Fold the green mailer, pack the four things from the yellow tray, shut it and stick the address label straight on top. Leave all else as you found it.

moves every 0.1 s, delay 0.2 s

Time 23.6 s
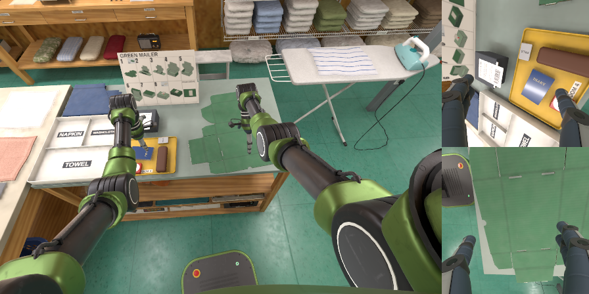C558 R526709391500600500480500598127t500425646i512574647m488574647e536623328 L408698391491588547517548414126t500575645i512426647m488426647e427635295

R500498497 L500499498
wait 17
R500498499501498501500t500501500i500499500m500499500 L502498499501502500500t500499500i500501500m500501500
R495496508507488508500t500509500i500491500m500491500 L510494501503514501500t500491500i500509500m500509500
R490492517513476516500t500512500i500488500m500488500 L519490503505528501500t500488500i500512500m500512500
R487487521517466520500t500511500i500489500m500489500 L526487502506540502500t500489500i500511500m500511500
R487483520518460520500t500510499i500490499m500490499 L528485499506544503500t500489500i500511500m500511500
R489479515518457517500t500511500i500489500m500489500 L528485494506546504500t500489500i500511500m500511500
R492476510518456515500t500511500i500489500m500489500 L528486490505546505500t500489500i500511500m500511500
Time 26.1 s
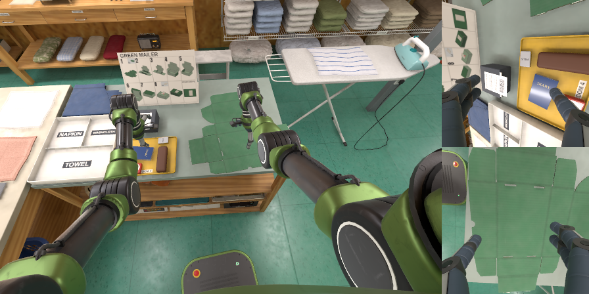C558 R523708396486599509462486591109t500436646i512562647m488562647e537629324 L413696392502586551496551414109t500564646i512438647m488438647e428637293

R496474504518454511500t500512500i500488500m500488500 L526487486503546506500t500489500i500511500m500511500
R500473499518453508500t500511497i500489496m500489496 L524488483502546507500t500489497i500511496m500511496
R505472493517453504500t500511492i500489491m500489491 L521488479501546508500t500489493i500511492m500511492
R509471489517453500500t500513486i500487485m500487485 L518489475500546509500t500488487i500513486m500513486
R515470485516453496500t500512487i500488488m500488488 L514489472498545510500t500488486i500512487m500512487
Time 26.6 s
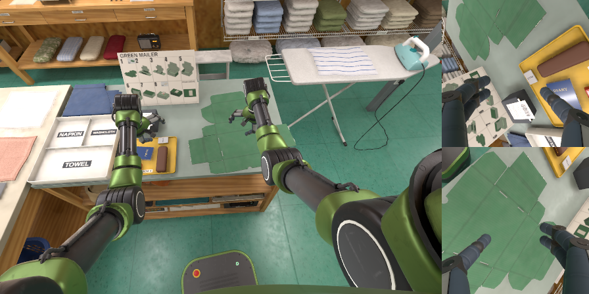C558 R519698401458590514423456546075t500453645i512545646m488545646e540638315 L424690389529584546442554438076t500547645i512454646m488454646e431641288

R518472483515455493500t500503499i500499500m500499500 L510490471497543511500t500495497i500501500m500501500
R515480486511468494500t500507498i500496499m500496499 L506493478498531508500t500493498i500504499m500504499
R509489491506482496500t500501498i500501499m500501499 L503496487t500498498i500500499m500500499
Rt500506496i500495497m500495497 Lt500494496i500505496m500505496
Rt500510495i500493497m500493497 Lt500490495i500508497m500508497
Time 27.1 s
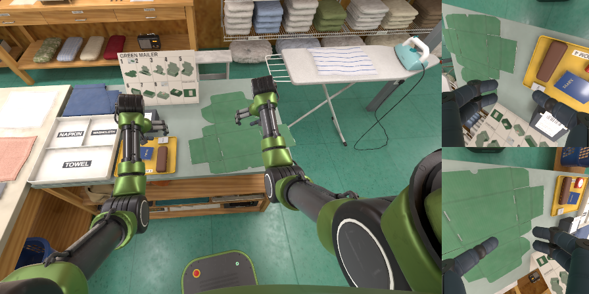C558 R525687396456589505412457480047t500468634i512532635m488532635e542646304 L430686378539589522411543486047t500532634i512468635m488468635e434645283

Rt500514493i500489495m500489495 L500500499t500501499i500500498m500500498
Rt500498499i500500498m500500498 Lt500503499i500500498m500500498
Rt500492501i500504500m500504500
Lt500502500
R499498497 L500498497
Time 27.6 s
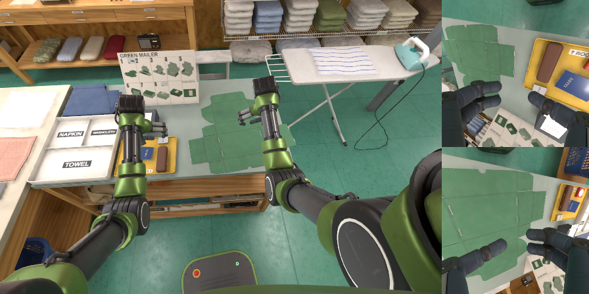C558 R525686396456590504412458476027t500479627i512523629m488523629e543646304 L430686377539590521410542488039t500528629i512472631m488472631e434645283

R499498497
hold
hold
hold
B501498500
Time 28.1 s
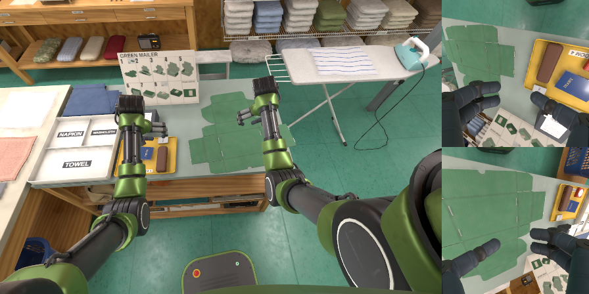C558 R525686395456590505412458476042t500470629i512529631m488529631e543646304 L430686377539590521410542488041t500530629i512471630m488471630e434646283

B506491500
L501499499 B513480500
B520468500
B526459500
B531452500
B534448500
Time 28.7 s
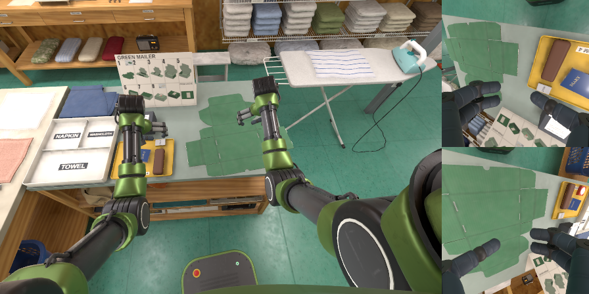C558 R526685397457590505412459476042t500470629i512529631m488529631e545646307 L431686379540589521410543488041t500530629i512471630m488471630e436645286

B535446501
B534447501
B532450501
B528457500
B523465500
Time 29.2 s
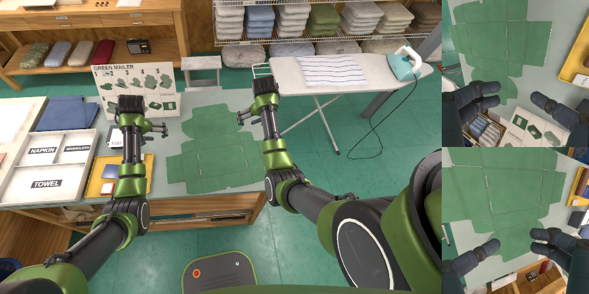C558 R524686395456590504412458476042t500470629i512529631m488529631e542646303 L430686377539590521410542488041t500530629i512471630m488471630e433646282

B516475500
B509486500
hold
hold
hold
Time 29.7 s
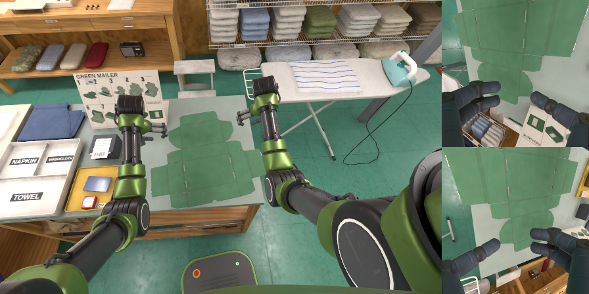C558 R524686394456590504412458477042t500470629i512529631m488529631e540646301 L429686376539590521410542488041t500530629i512471630m488471630e432646280

hold
hold
hold
hold
hold
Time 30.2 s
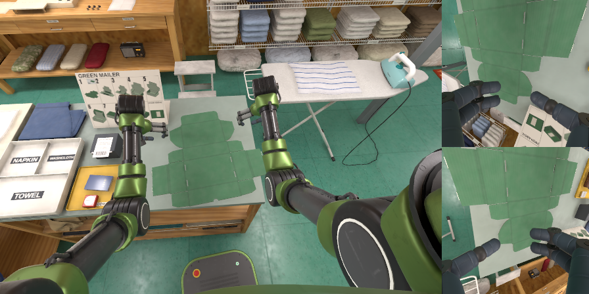C558 R525686396456590505412458476042t500470629i512529631m488529631e543646305 L431686378539590521410542488041t500530629i512471630m488471630e434646284

hold
hold
hold
hold
hold
